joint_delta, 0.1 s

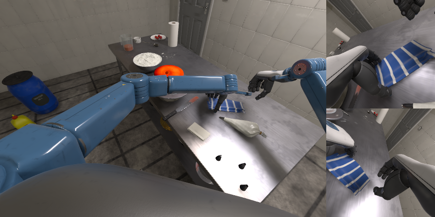R joints 46 44 -29 88 56 -75 1, 850 -395 118, 0 0 -100, 94 33 0, 44, tips 22 34 177, 30 99 178, 6 100 178, -17 100 172, -39 102 155. L joints 73 2 -88 74 36 -79 79, 815 -184 22, 0 1 -100, -100 -3 0, 113, tips 21 1 177, 30 -133 178, 5 -134 178, -18 -134 173, -39 -130 154. Torso joints 380. Camera 136 15 651, 65 16 -75, 23 -97 0

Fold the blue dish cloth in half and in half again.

R500500500500500500500499i500500500l500500500 L498499499497498502500501t500500500i500500500m500500500r500500500l499496498
